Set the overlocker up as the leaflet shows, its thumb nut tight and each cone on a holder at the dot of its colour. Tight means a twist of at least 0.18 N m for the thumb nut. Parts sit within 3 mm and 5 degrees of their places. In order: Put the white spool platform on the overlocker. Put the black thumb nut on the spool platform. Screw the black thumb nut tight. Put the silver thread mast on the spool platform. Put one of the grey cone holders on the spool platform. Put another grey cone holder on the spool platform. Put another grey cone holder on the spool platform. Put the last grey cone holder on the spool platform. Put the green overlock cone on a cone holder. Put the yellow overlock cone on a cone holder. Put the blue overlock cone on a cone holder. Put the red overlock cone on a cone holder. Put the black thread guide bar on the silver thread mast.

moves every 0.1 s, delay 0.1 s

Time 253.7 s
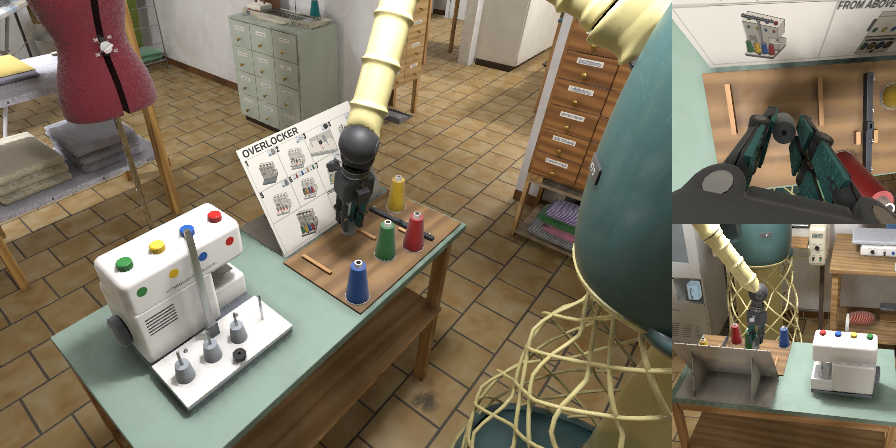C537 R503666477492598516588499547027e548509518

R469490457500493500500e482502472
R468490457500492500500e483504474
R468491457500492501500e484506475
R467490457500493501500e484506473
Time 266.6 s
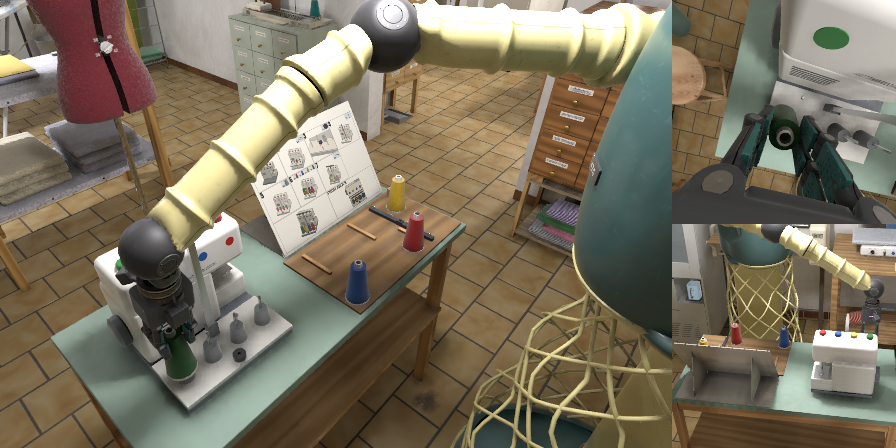C537 R426661383486598513568500574035e518550443

hold
hold
R500504500
R500509500
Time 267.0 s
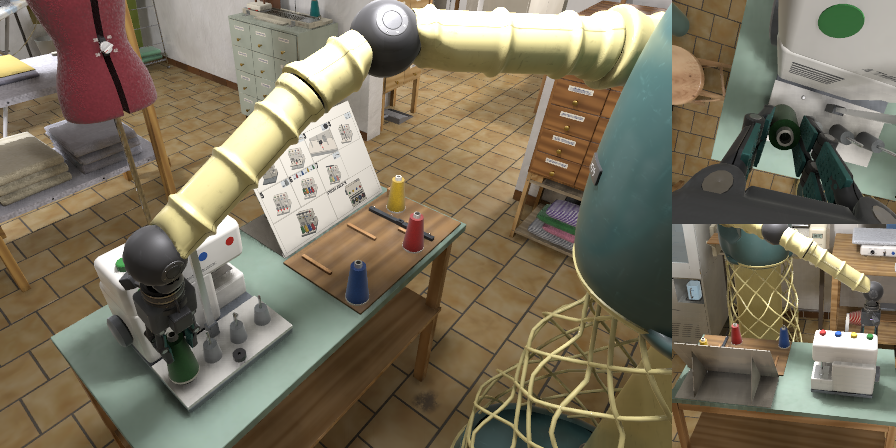C537 R426661383486598512568500574035e518550443

R500511500
R500510500499500500517
hold
R500501501
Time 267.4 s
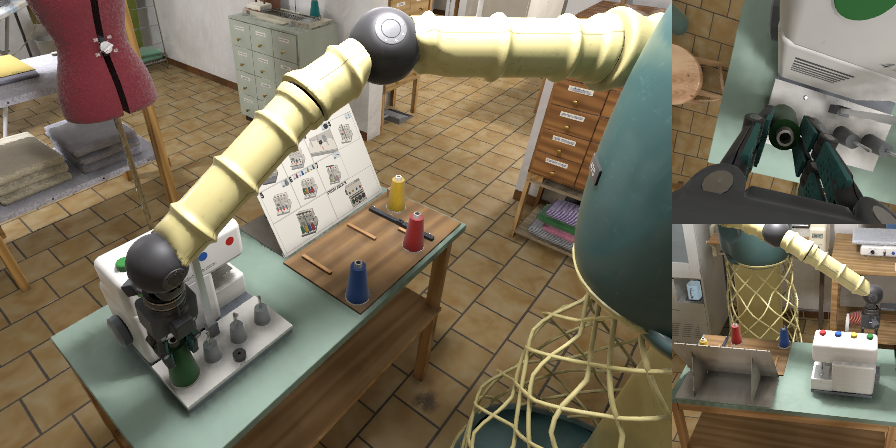C537 R426666383486598512568501574043e518553442

hold
hold
hold
R500487501
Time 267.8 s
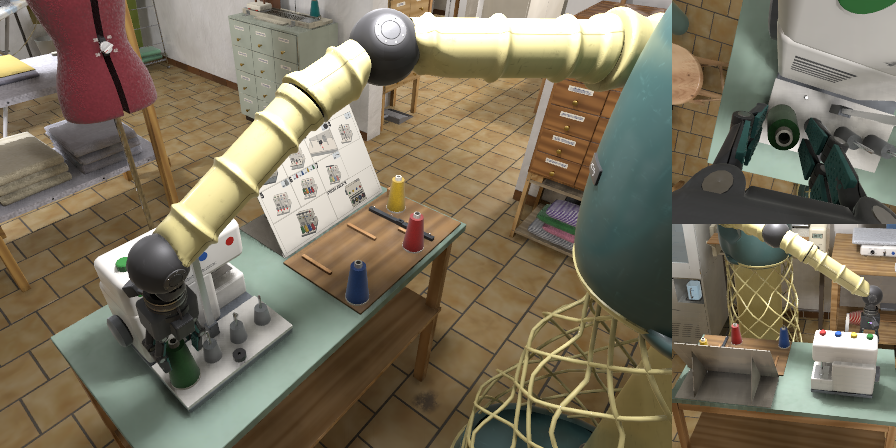C537 R426666383486598511568501574052e518553442

R501473502e500482507
R506459505e502468514
R514454510500500499500e505458521
R524459520e508451530
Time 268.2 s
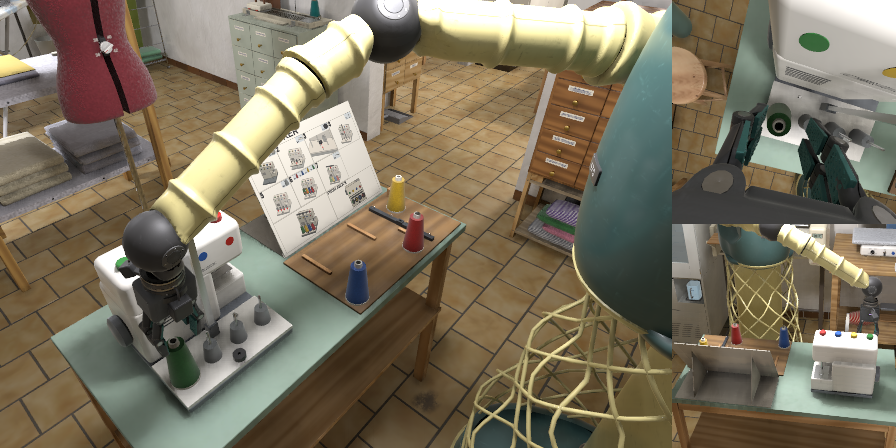C537 R429650386486598512568501574052e519539448

R534470529e510452538
R539485535e512459541
R542497538e513466540
R542504539e512475538
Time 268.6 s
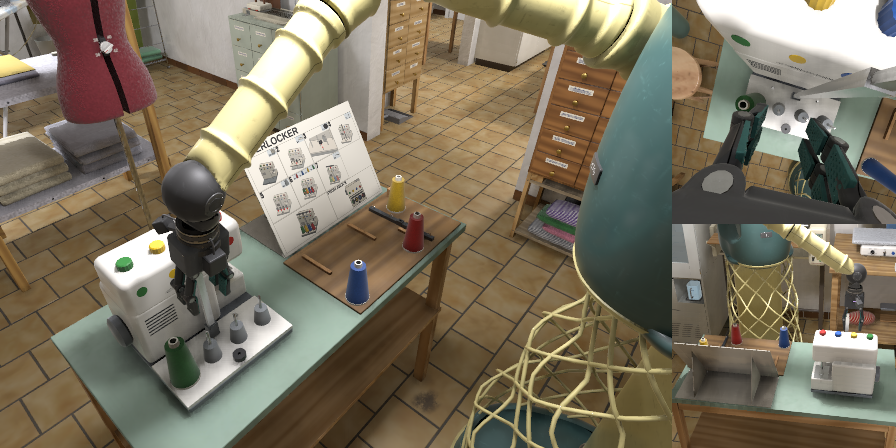C537 R445643400485598511568502574052e524521464

R540505540e514476538
R539505542e514478535
R538505544e515480534
R538505544e516482534
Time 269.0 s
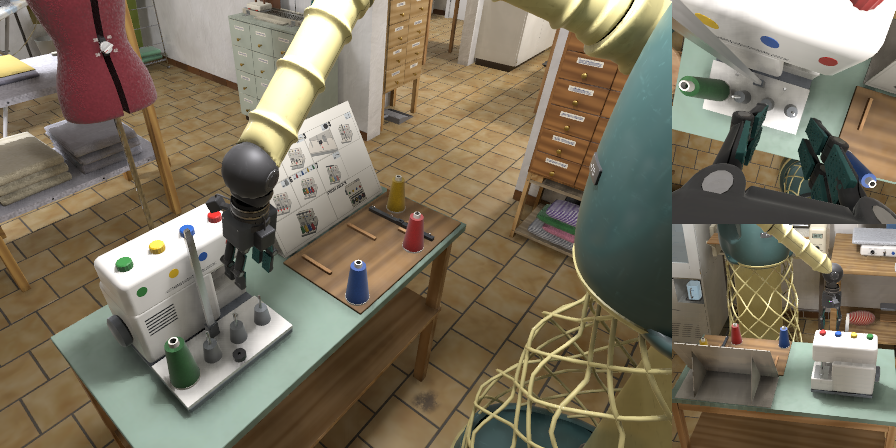C537 R461645418485598512568501574052e531510480

R537504543e517483533
R536504544e518483532
R535504544e518485531
R534505545e519487532
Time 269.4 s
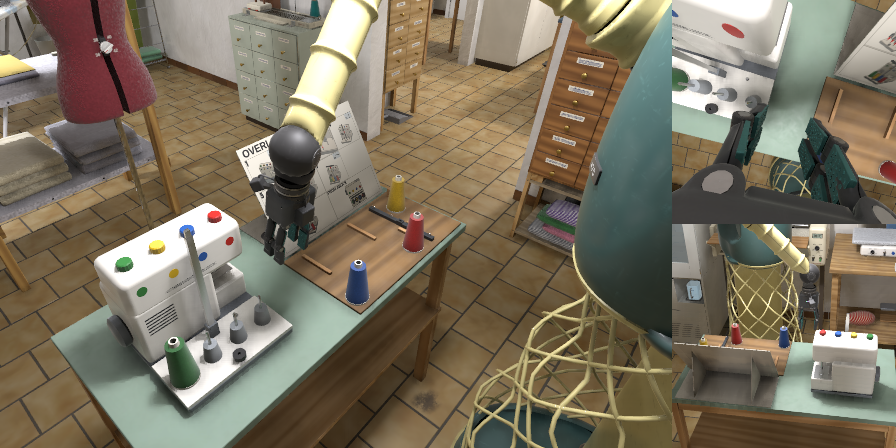C537 R477646436486598511568501574052e539503493

R534506545e520488532
R533505546e521490531
R532503546e522490532
R532503547e523491532
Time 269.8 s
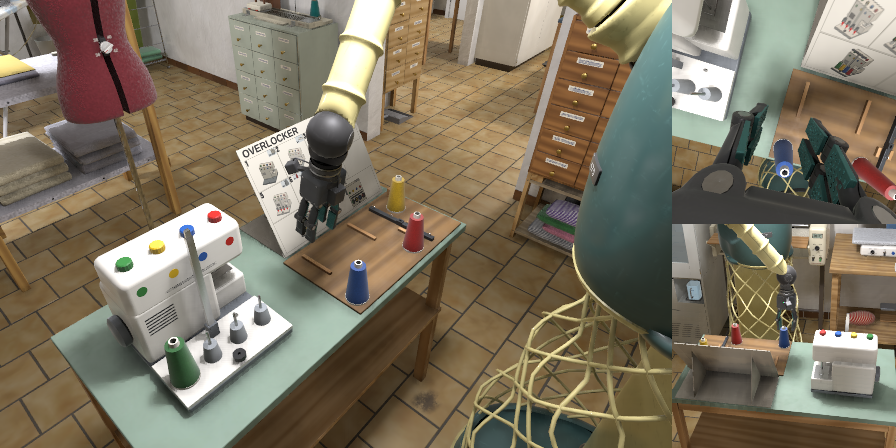C537 R491648456486598511568501574052e548498507

R533503548e525492532
R533505547e526494532
R532505545e526496531
R532505545e527496532
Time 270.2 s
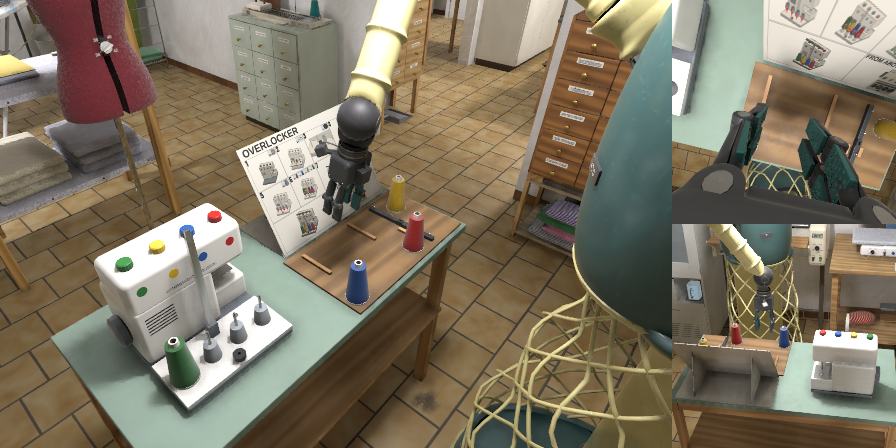C537 R506650476486598511568501574052e559495521

R532503547e530496532
R532503547e532497531
R533504546e533499531
R532504545e534499530
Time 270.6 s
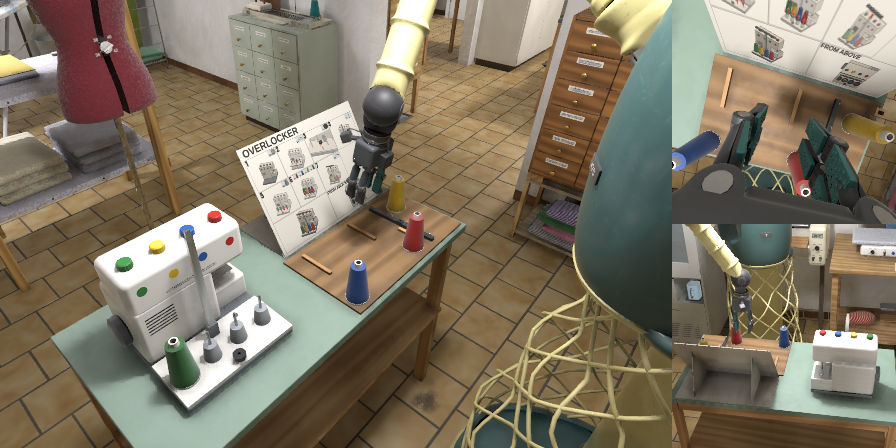C537 R520652496486598511568501574052e574494536

R531504546501500499500e535500528
R531504545
R531504545
R531504545
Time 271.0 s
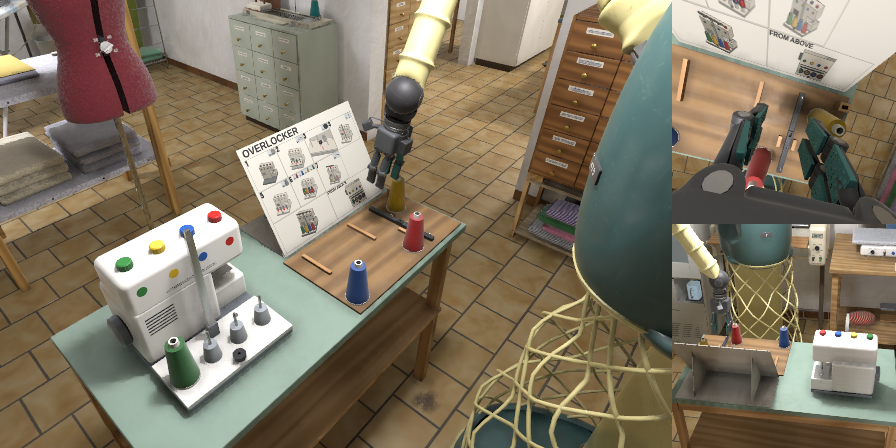C537 R533654516487598511567501574052e590494548

R529504543
R522509531
R513514519
R505511508
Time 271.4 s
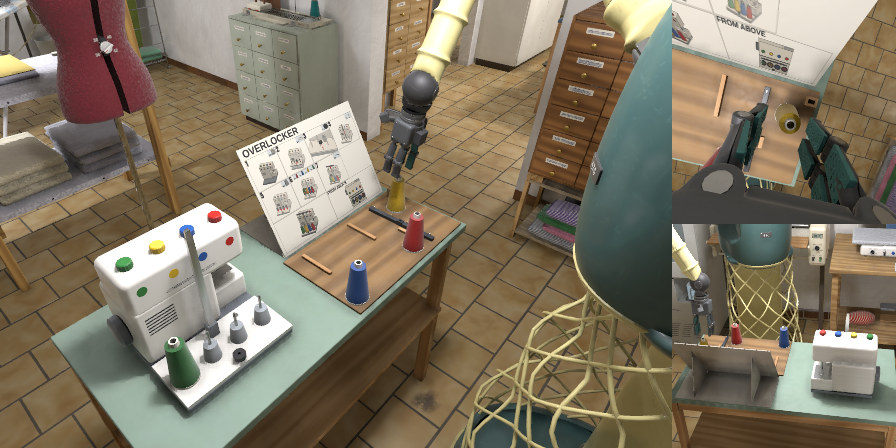C537 R543658530487598511567501574052e601496555

hold
hold
hold
hold
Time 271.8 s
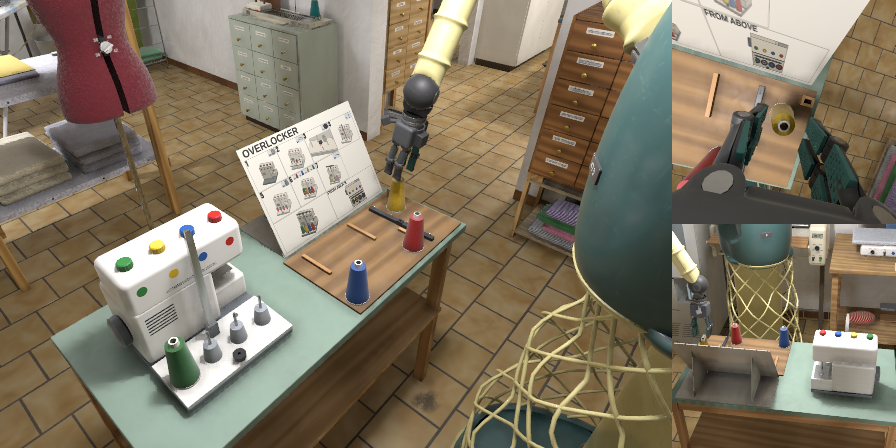C537 R544659531487598512568500574052e601497555

hold
R499500500
hold
hold
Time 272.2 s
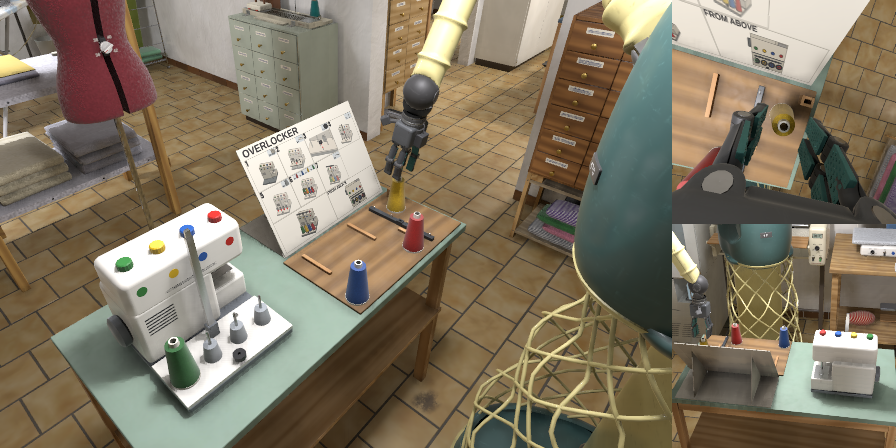C537 R543659531487598512568500574052e600497555

hold
R500510499
R501520500
R501525501
R500523501
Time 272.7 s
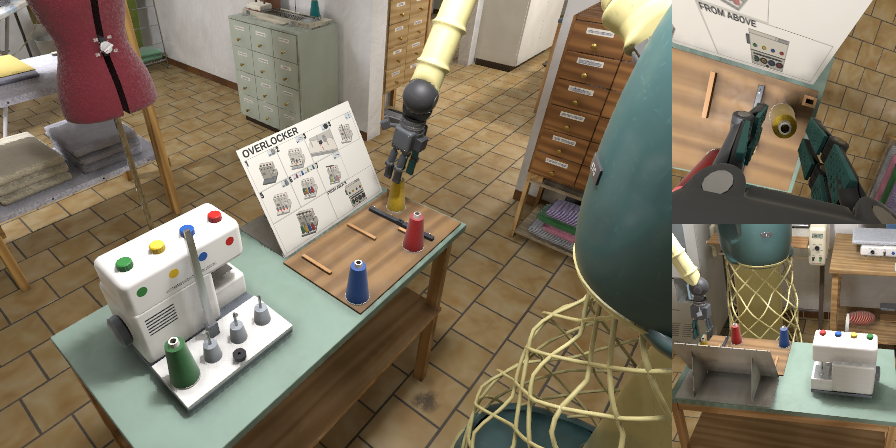C537 R543665531487598512568500574052e598504558

R501517499
R501509498500500500477
hold
hold
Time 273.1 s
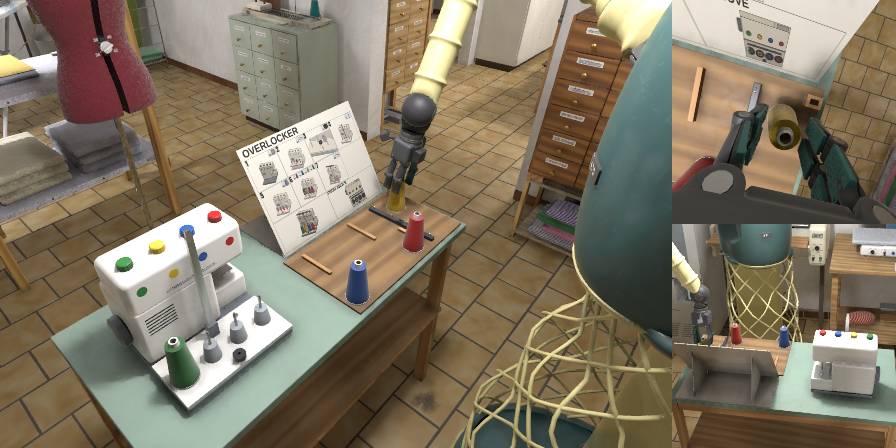C537 R544671531487598512568500574037e597509560

R500499499
R500497499
R500490500500500500492
R500482500
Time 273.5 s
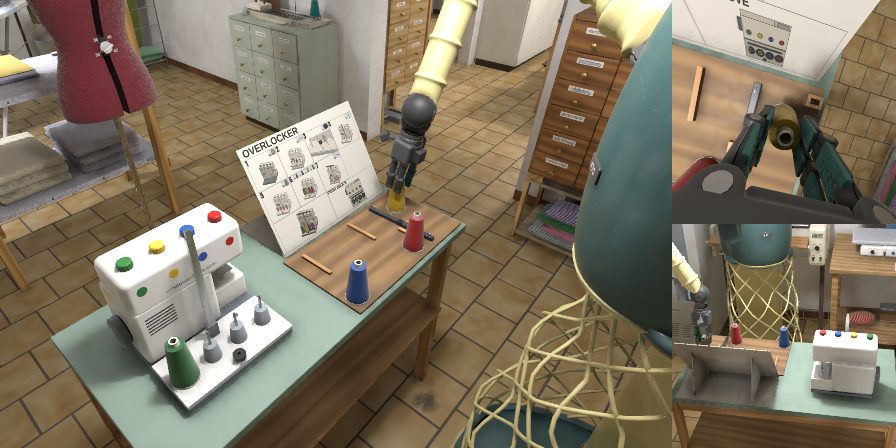C537 R544670531487599512568500574035e597507559

R500477499
R500478498
R500486499
hold
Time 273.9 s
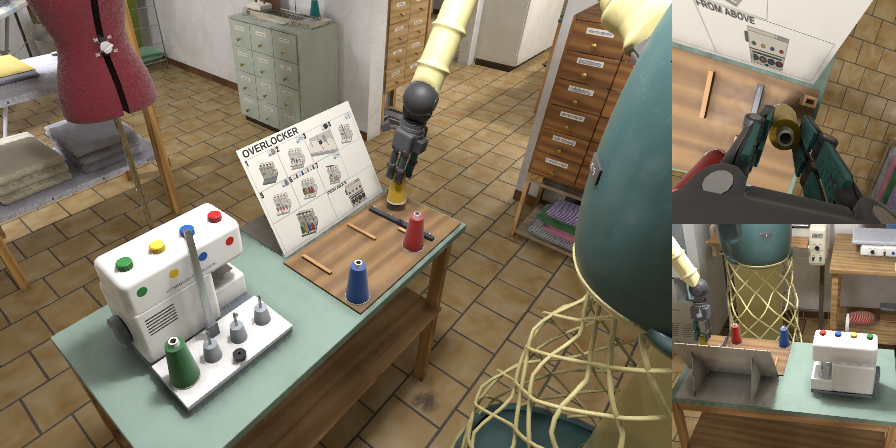C537 R544662531487598512568500574035e600501557

hold
hold
R495497488
R489494476
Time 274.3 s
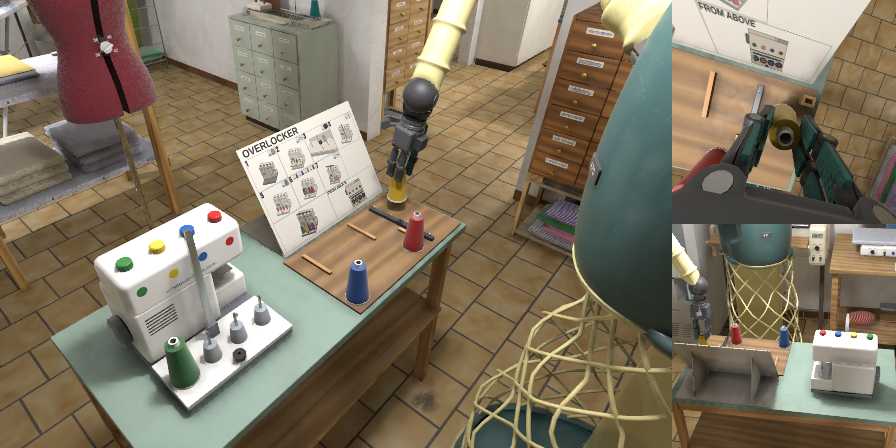C537 R543661531487599512568500574035e599499556

R482492464
R477491456
R474490453
R472490452
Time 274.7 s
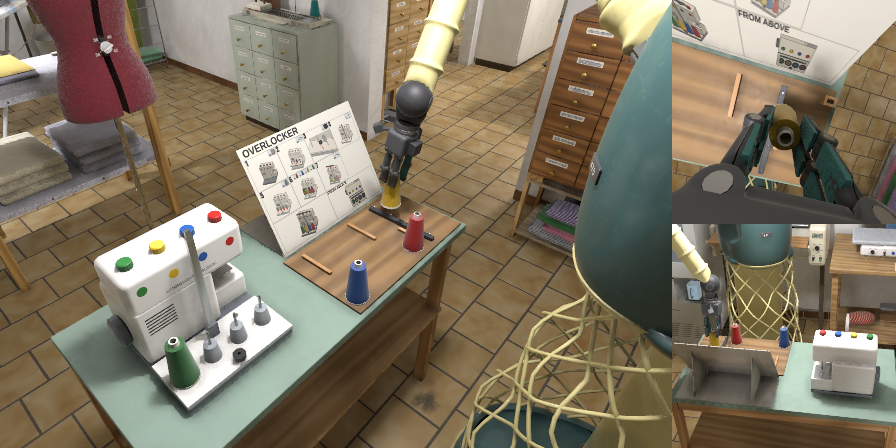C537 R535658515488598512568499574035e586498548

R471490453
R471490453
R471491454
R471492456
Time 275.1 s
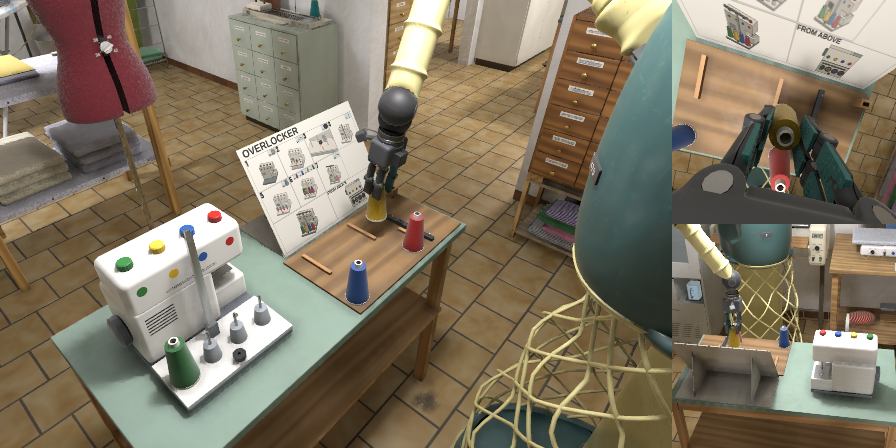C537 R523654494488598512568499574035e571496535

R470492457e473500472
R469491458e475502474
R468491458e475501472
R466490459e476502470
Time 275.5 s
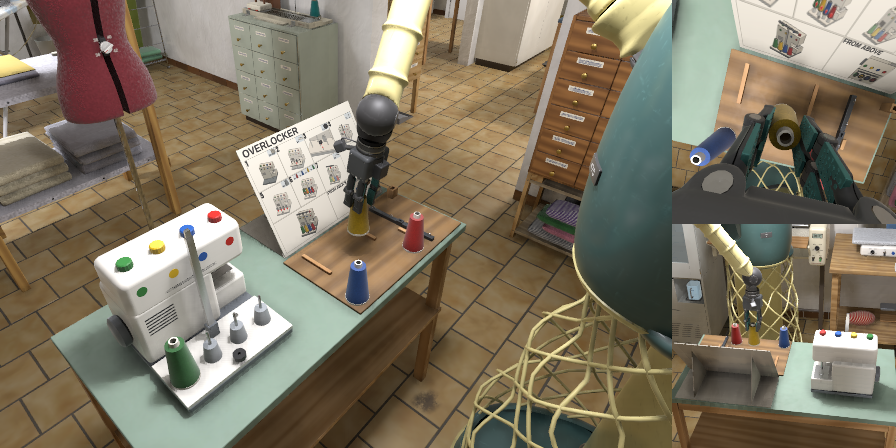C537 R509651476488599512568499574035e559496522

R465491459e478503472
R464491461e479505473
R463491462e480506474
R464491461e480507474
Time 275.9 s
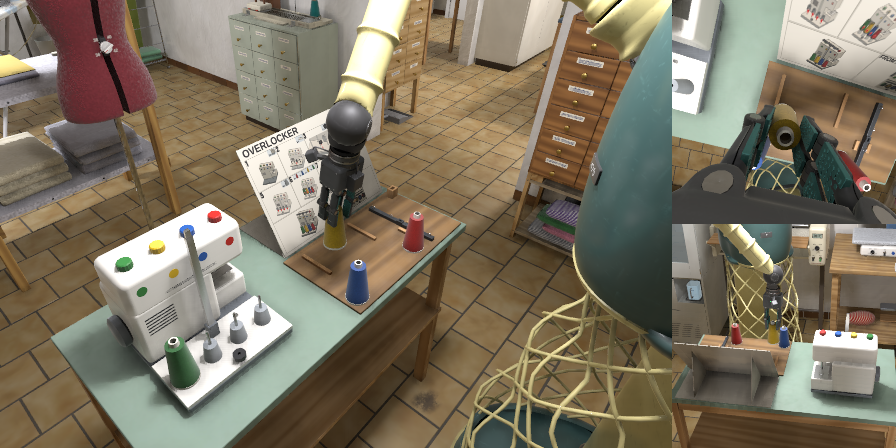C537 R494647459488599512568499574035e549498510

R465491460e481508473
R464491461e481509472
R465492460e481511472
R467492459e482511471
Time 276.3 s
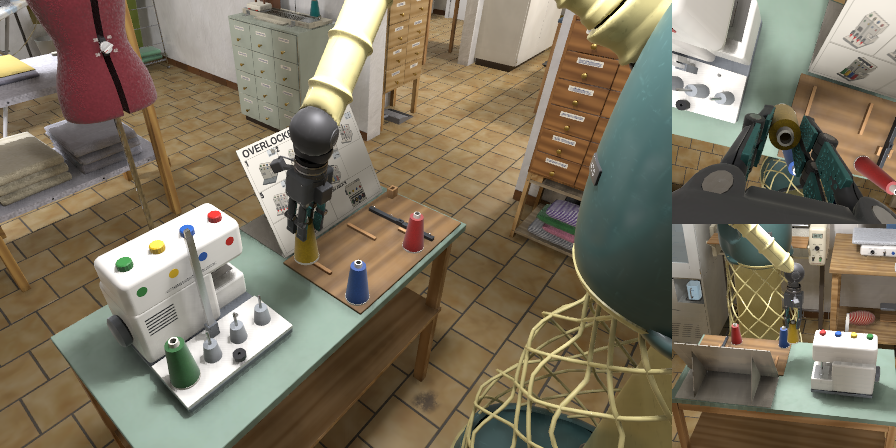C537 R478643442488599512568499574035e541502498

R466492458e482512469
R464491457e482514468
R464490457e483514467
R465490457e485515467
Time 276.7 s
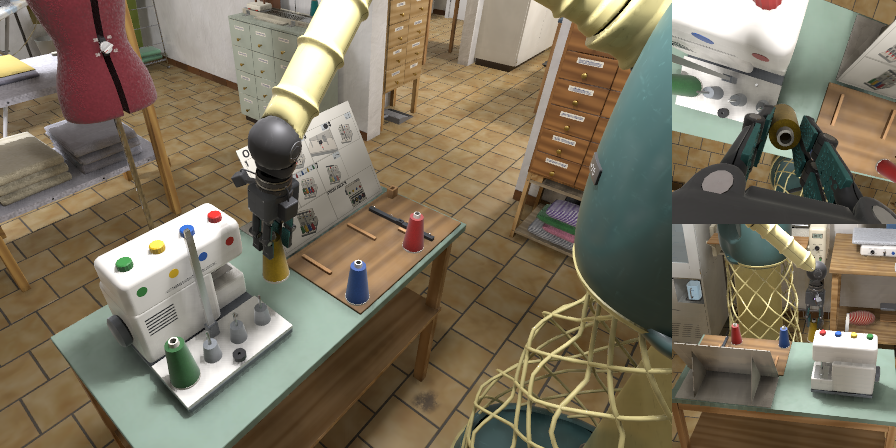C537 R463640424488599512568499574035e533509484

R465490458e486515466
R465491459e486518466
R465492460500500502500e487519466
R465497462e487523464
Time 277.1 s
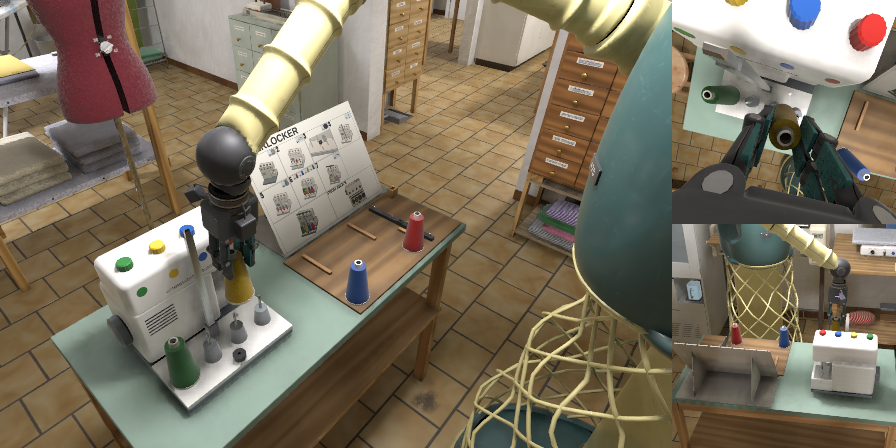C537 R447635406488599512568499574035e526517469

R473514471e488527469
R483534482e488533476
R492547492e490534485
R498550500e491533491
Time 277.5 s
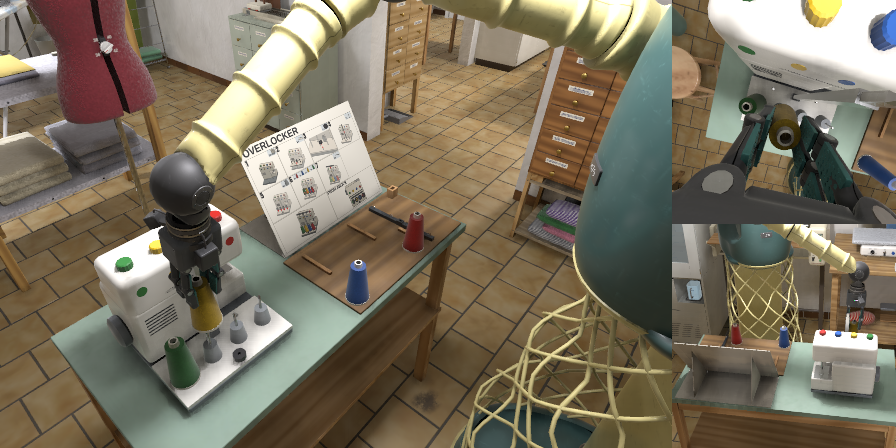C537 R437644394488598512568500573035e521531458

R501543502e494526495
R502532502e496519496
R502517501
hold
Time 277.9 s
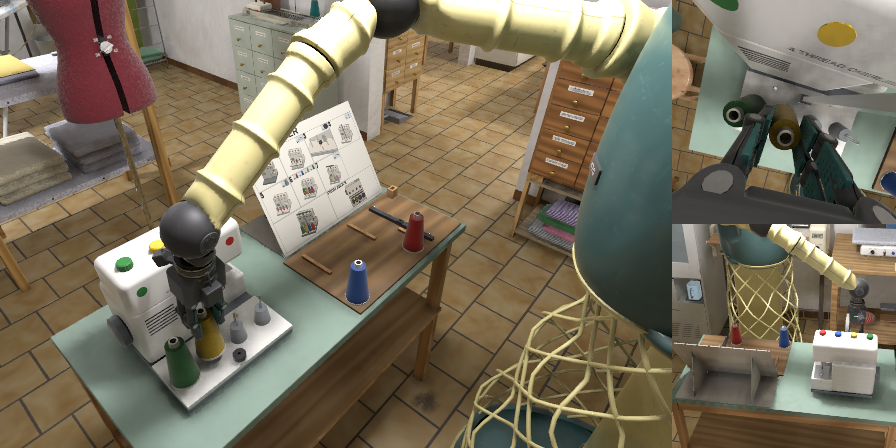C537 R437661394487598512568500574035e519539456

hold
hold
hold
hold
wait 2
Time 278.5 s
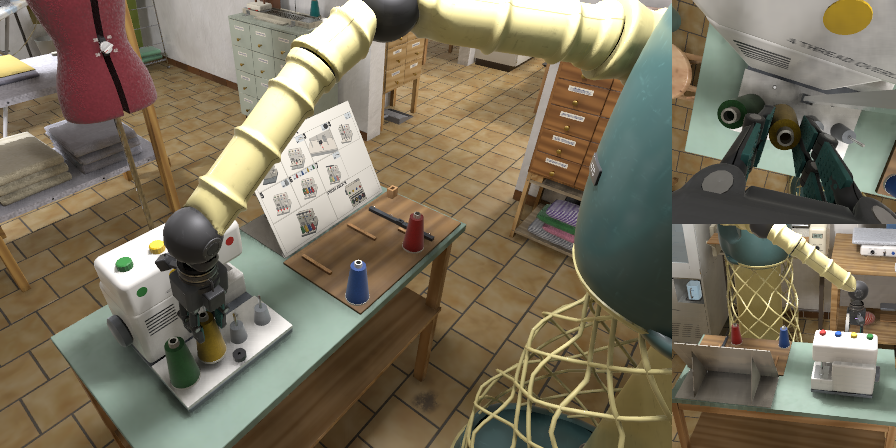C537 R437661395487598512568500574035e519539456

hold
R500504501
R500508501
R499510501
R499509501501500500517
hold
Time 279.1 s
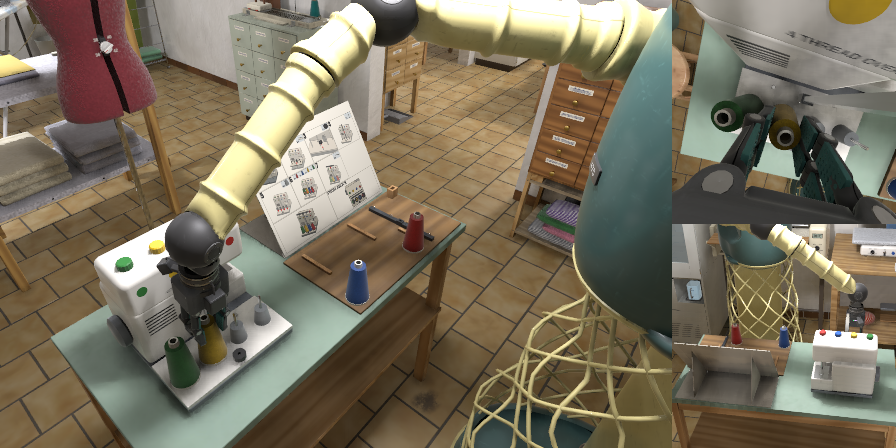C537 R437665395487598512568500574035e519542455

R500502500500500500500
R500500500
hold
hold
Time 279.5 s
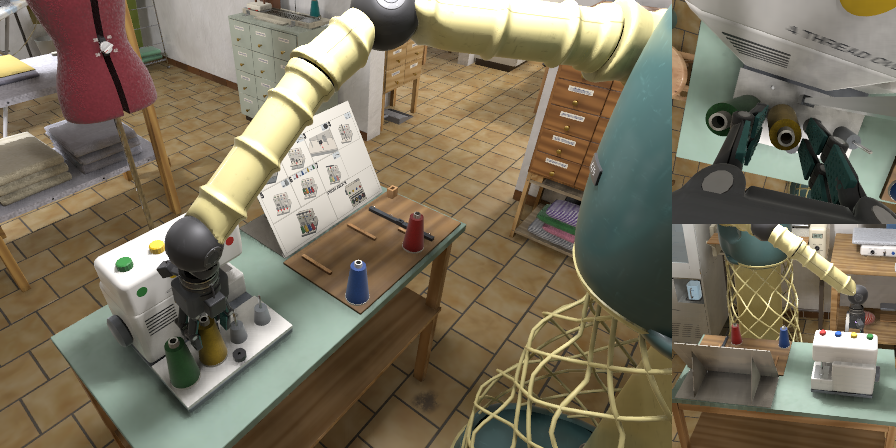C537 R437666395487598512568500574052e519542455

R501488500
R503475501e503483509
R510462504
R520460506
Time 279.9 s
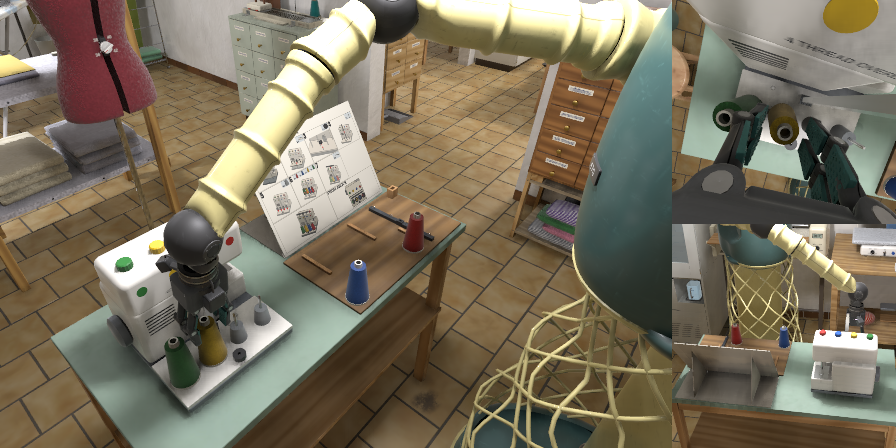C537 R438659396487598512568500574052e520535458

R532472510e510462518
R544490513500500499500e511468522
R548501519e511472522
R548504524e511474522
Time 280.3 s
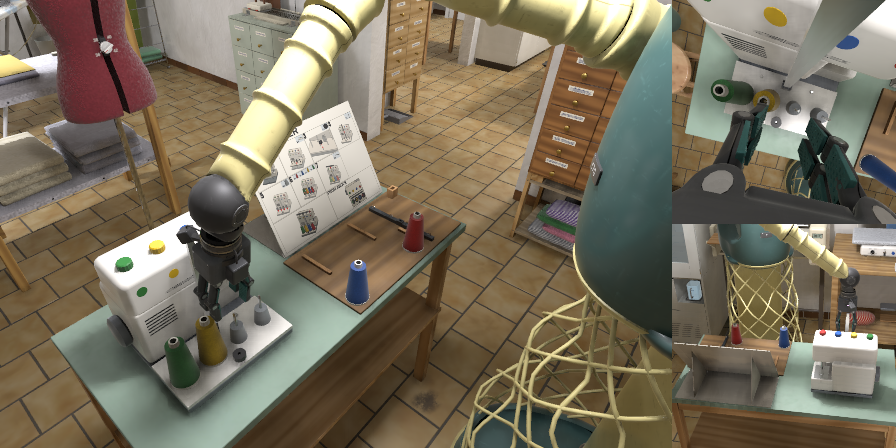C537 R453650400486598512568500574052e525519466

R547504526e512476522
R546504527e512477520
R546504528e512479519
R545504529e513479520
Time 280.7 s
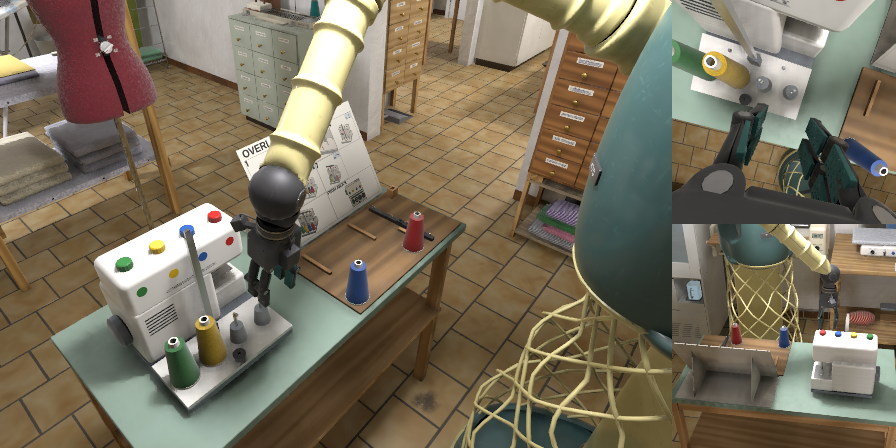C537 R473651411486598512568500574052e531508475

R544505532e513481519
R543505533e513482519
R542504533e513484518
R541503532500500499500e513485518
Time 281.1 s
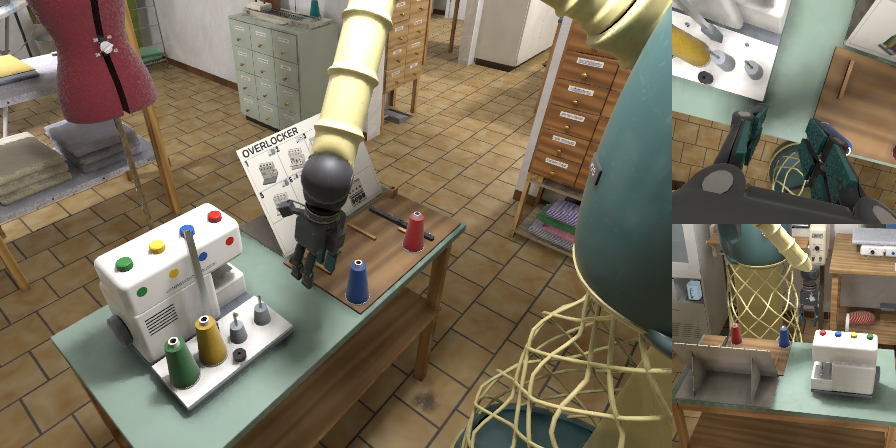C537 R490653423486598512568500574052e535502481

R540503532e513486518
R539505532e512489517
R528511524e505499511
R516515513
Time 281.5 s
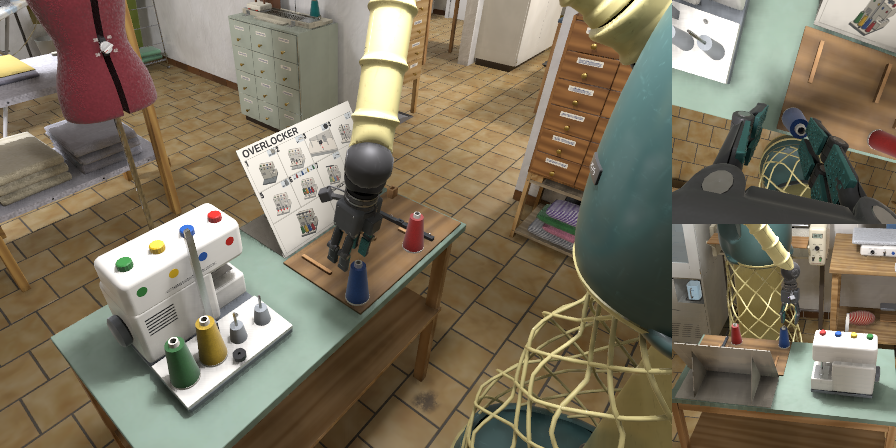C537 R509655438487598512568501574052e541496489

R507512505
hold
hold
hold
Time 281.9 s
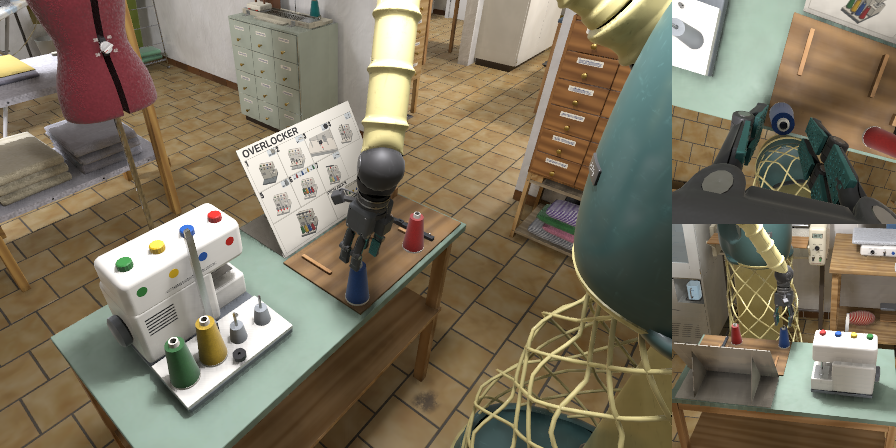C537 R512659440487598512568500574052e540498490

R499510500
R498521500
R499526500
R500524499
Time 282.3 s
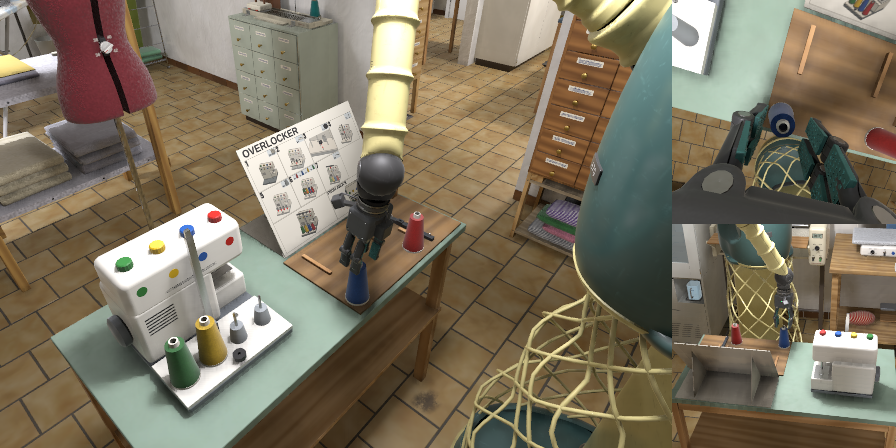C537 R511665441487598512568500574052e536504488

R501517499
R500509500500500500477
hold
R500499500
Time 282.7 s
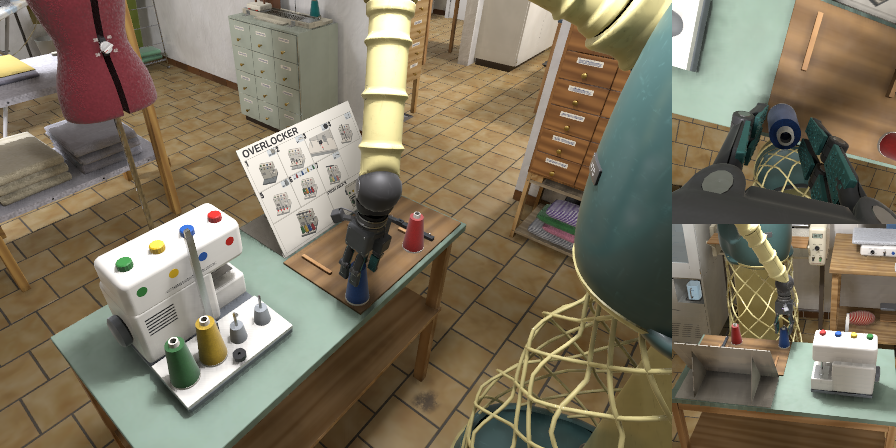C537 R511671441488598512568500574044e534508487

hold
R500498500
R500490500500500501492
R500482500e508487506
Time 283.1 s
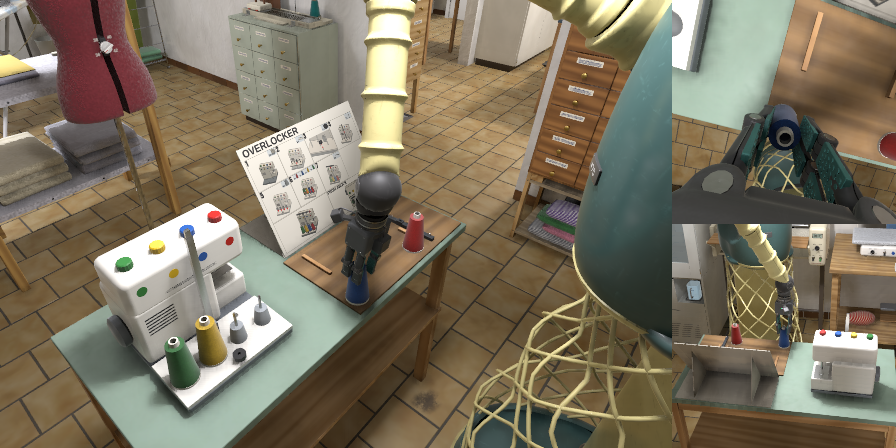C537 R511670441487598512568500574035e535506488

R500478500500500500500e510483506
R500479500
R500487500
R499495499
